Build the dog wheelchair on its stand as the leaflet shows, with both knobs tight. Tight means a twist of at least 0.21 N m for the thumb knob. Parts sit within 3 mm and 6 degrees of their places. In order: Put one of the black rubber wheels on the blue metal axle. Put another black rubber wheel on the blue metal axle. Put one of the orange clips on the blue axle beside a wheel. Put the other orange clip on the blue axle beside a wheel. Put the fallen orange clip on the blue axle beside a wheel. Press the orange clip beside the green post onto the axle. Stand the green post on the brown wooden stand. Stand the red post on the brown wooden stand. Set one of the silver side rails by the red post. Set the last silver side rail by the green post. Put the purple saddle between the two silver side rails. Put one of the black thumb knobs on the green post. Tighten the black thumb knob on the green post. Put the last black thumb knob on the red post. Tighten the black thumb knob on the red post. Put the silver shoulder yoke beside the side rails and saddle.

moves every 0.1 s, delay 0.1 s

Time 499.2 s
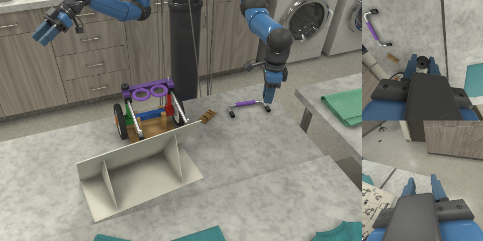C542 R376664531439543433426500567040e459677623 L578698492500600500488500401029e573651571

L456498506500511500500
L456498508500511500500
L457499510500511501500
L458499512500511501500
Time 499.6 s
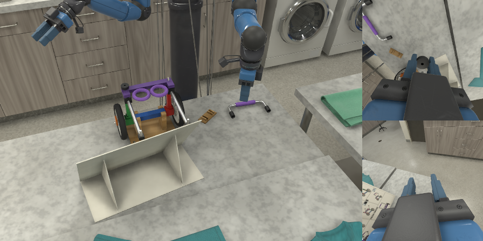C542 R376664531439543433426500567040e459677623 L558698495500600500471500404029e564653573

L459500513500511500500
L459501514500511500500
L459500516500511500500
L460498518500511500500
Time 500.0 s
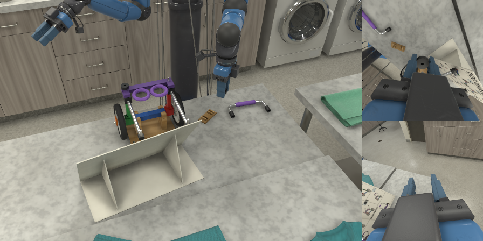C542 R376664531439543433426500567040e459677623 L539698500500600500455500411029e556655577

L460498519501511500500
L461499520501511501500
L461499521500511501500
L462499524500511500500
